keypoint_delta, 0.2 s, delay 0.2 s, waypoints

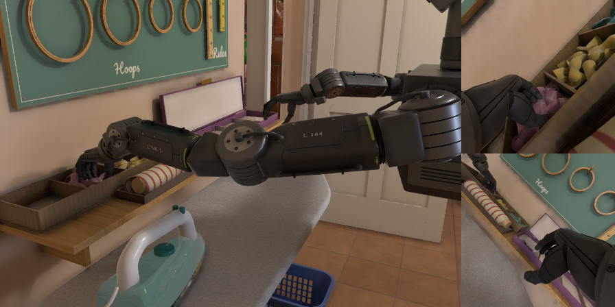R 136 280 1217, -42 90 9, -89 -43 19, 44, tips 13 11 105, 17 68 105, 4 68 105, -11 69 102, -23 70 92. L -334 363 938, -23 96 17, 77 29 -56, 32, tips 13 -17 105, 17 -61 105, 4 -62 105, -10 -62 102, -23 -64 92. Base. Camera 1366, 0 30 95, 100 0 0

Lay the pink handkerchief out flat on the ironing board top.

R499500500497499501505503500t500500500i500499500m500501500r500500500l500500500 L501501500495499503502500498t501494499i500503500m500502500r500505500l500506500
